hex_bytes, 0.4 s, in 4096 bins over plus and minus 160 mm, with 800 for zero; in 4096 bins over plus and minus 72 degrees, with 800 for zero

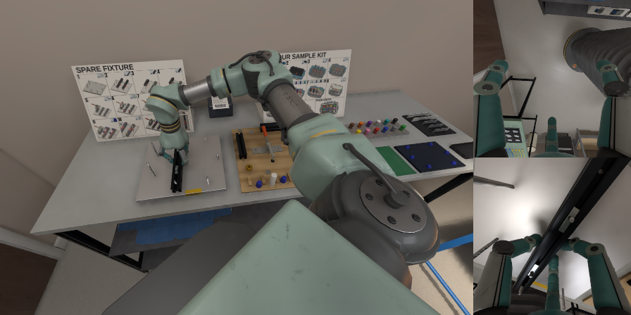R -212 512 438, -4 100 -2, 99 4 16, 31, tips 0 -28 147, 14 14 144, -18 14 143. L -436 230 -96, 0 100 0, 73 0 68, 142, tips 0 82 147, 71 -41 147, -71 -41 147. Base. Head -43 49. Camera 553, 0 75 66, 100 0 0

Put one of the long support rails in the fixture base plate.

80A801805800800800ABA80076580488C85A80F78785180D804800801800800800000800800800800800800800800800800800800800800
